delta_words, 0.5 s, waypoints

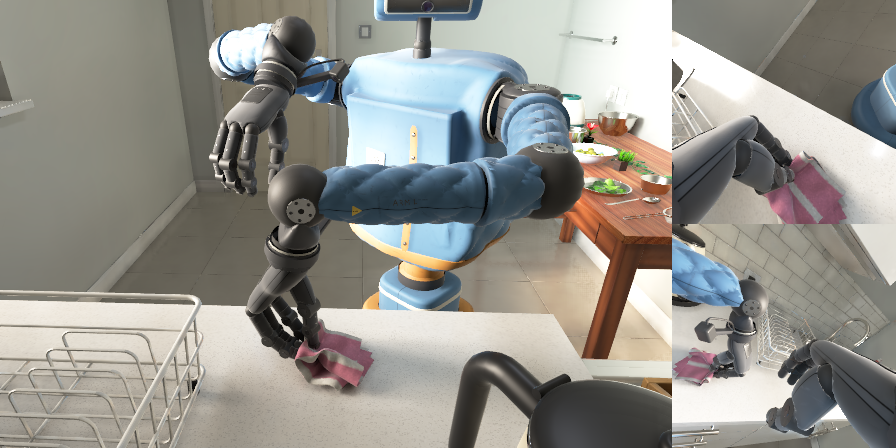R -111 226 621, -3 99 -11, -50 -12 -86, 45, tips 17 16 124, 26 77 125, 6 78 125, -15 78 121. L -43 409 492, 41 90 -14, 84 -43 -33, 0, tips 16 -38 124, 24 -51 125, 6 -50 125, -13 -47 121. Camera 1346, 0 43 90, 100 1 0

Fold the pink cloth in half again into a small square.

R right 0 open 1t500499500i500501500m500500500r500500500 L right 20 up 20 near 5t505471487i499518492m500509495r499500500
